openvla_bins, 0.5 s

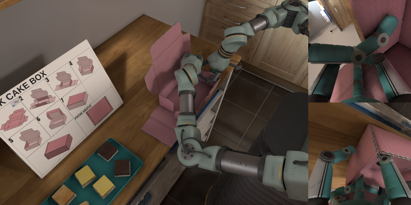R 237 -113 1102, -29 56 77, -65 47 -59, 27, tips 0 -20 148, 5 10 147, -28 16 146. L 180 -193 1100, 26 -43 86, -8 88 47, 4, tips 0 -4 143, 3 -13 148, -7 -10 147. Base. Camera 1686, 1 -62 -78

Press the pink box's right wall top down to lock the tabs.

128 130 128 128 128 128 44 128 128 128 128 128 128 129 129 130 129 121 122 128 128 128 40 128 128 128 128 128 128 128 128 128 128 128 128
